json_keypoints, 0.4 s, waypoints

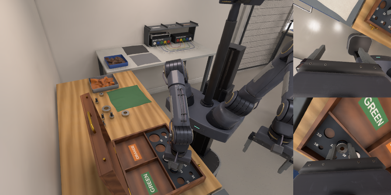R 505 141 42, 0 -1 -100, 50 -87 1, 36. L 346 397 224, 0 0 -100, 0 -100 0, 110. Base. Camera 917 352 772, -57 -56 -60, -71 70 2
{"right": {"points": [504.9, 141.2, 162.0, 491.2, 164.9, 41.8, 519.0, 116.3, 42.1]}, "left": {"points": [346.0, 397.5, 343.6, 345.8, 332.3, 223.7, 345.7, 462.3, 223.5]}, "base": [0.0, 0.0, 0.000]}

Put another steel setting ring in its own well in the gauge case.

{"right": {"points": [505.1, 140.1, 155.0, 493.8, 160.3, 35.0, 516.6, 120.4, 34.9]}, "left": {"points": [345.5, 396.4, 344.1, 345.4, 331.3, 224.1, 345.3, 461.3, 224.0]}, "base": [0.1, 0.1, 0.000]}
